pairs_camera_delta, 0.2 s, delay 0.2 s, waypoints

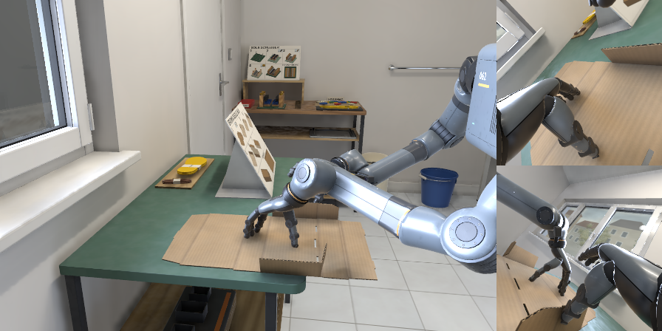R 170 70 1098, -62 73 -30, -48 -65 -60, 96, tips 16 -13 122, 29 106 123, 6 107 124, -18 107 121. L 66 183 1016, -3 95 31, 83 19 -52, 96, tips 17 13 121, 29 -106 123, 6 -108 125, -18 -107 121. Base. Camera 489, -1 -96 -29

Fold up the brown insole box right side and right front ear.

R: position x=-10 y=+19 z=-21 rotation rx=+4.5 ry=+1.7 rz=-5.6 thumb thumb_x=+3 thumb_y=+6 thumb_z=+2 index index_x=+0 index_y=+0 index_z=+0 ring ring_x=+0 ring_y=+0 ring_z=+0 | L: position x=+1 y=+10 z=+3 rotation rx=+0.1 ry=+0.0 rz=-0.3 grip=-8 thumb thumb_x=+0 thumb_y=-5 thumb_z=+1 index index_x=+0 index_y=+0 index_z=+0 middle middle_x=+0 middle_y=+3 middle_z=+1 | base forward=+0 left=+0 turn_left=+0.0
